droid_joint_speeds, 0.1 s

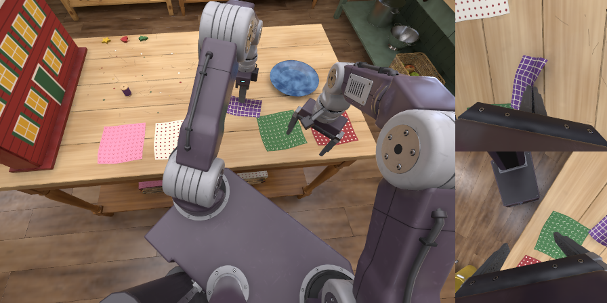R joints -36 36 89 0 55 36, 403 59 108, 0 0 -100, 0 100 0, 110. L joints 23 48 82 0 55 -84, 453 351 44, -8 -4 -100, 87 48 -10, 2. Torso joints 607. Camera -10 41 698, 34 28 -90, 64 -77 0

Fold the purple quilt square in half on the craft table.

[0.00, -0.01, 0.02, 0.00, -0.01, 0.00, 0.00, 0.06, 0.65, -1.05, 0.09, 0.76, -0.10, 1.00, 0.000]
